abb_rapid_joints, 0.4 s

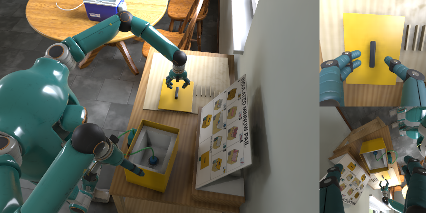R joints 95 75 -43 103 117 -102 -100, 404 -206 1223, 11 29 -95, -94 35 0, 126, tips 0 -75 146, 12 74 147, -12 74 147. L joints 98 70 -111 79 -80 69 27, 516 439 912, -1 21 -98, 100 3 0, 50, tips 0 34 146, 12 -33 147, -12 -33 147. Torso joints 485. Base. Camera 582 -563 1942, -10 63 -77, 99 16 0
T_ROB_R: MoveAbsJ [94.8,75.2,-42.6,103.2,116.8,-102.2,-99.6], vmax, fine, tool0;
T_ROB_R: g_MoveTo 126.1;
T_ROB_R: Set_thumb [0.0,-74.9,145.6];
T_ROB_R: Set_index [11.5,73.7,146.7];
T_ROB_R: Set_middle [-11.5,73.7,146.7];
T_ROB_L: MoveAbsJ [98.5,70.1,-110.7,78.5,-80.2,69.0,26.6], vmax, fine, tool0;
T_ROB_L: g_MoveTo 49.7;
T_ROB_L: Set_thumb [0.0,34.0,145.5];
T_ROB_L: Set_index [11.5,-32.9,146.6];
T_ROB_L: Set_middle [-11.5,-32.8,146.8];
Set_torso [484.5];
Set_base [0.0,0.0,0.0];

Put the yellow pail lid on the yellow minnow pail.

T_ROB_L: MoveAbsJ [93.8,67.8,-110.9,77.1,-81.7,64.4,27.8], vmax, fine, tool0;
T_ROB_L: g_MoveTo 49.9;
T_ROB_L: Set_thumb [0.0,34.1,145.5];
T_ROB_L: Set_index [11.5,-33.2,146.6];
T_ROB_L: Set_middle [-11.5,-33.2,146.8];
